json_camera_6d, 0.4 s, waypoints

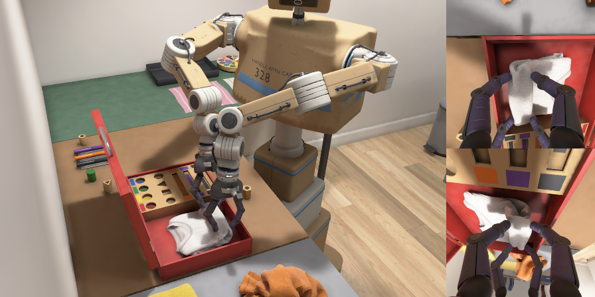R -37 161 1280, 3 98 18, 91 -10 41, 33, tips 0 -26 146, 0 24 146. L 3 215 1200, -6 93 36, -91 10 -41, 33, tips 0 26 146, 0 -24 146. Base. Camera 905, 1 -83 -55
{"right": {"position": [-0.037, 0.161, 1.280], "rotation": [-0.421, -0.155, 0.894, 0.907, -0.103, 0.409], "gripper": 0.033, "thumb": [0.000, -0.026, 0.146], "index": [0.000, 0.024, 0.146]}, "left": {"position": [0.003, 0.215, 1.200], "rotation": [0.420, 0.355, -0.835, -0.906, 0.104, -0.411], "gripper": 0.033, "thumb": [0.000, 0.026, 0.146], "index": [0.000, -0.024, 0.146]}, "base": [0.000, 0.000, 0.000]}

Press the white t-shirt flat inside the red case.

{"right": {"position": [-0.038, 0.159, 1.278], "rotation": [-0.416, -0.151, 0.897, 0.908, -0.116, 0.402], "gripper": 0.032, "thumb": [0.000, -0.026, 0.146], "index": [0.000, 0.024, 0.147]}, "left": {"position": [0.002, 0.213, 1.199], "rotation": [0.419, 0.353, -0.836, -0.906, 0.104, -0.410], "gripper": 0.032, "thumb": [0.000, 0.024, 0.146], "index": [0.000, -0.025, 0.147]}, "base": [0.000, 0.000, 0.000]}
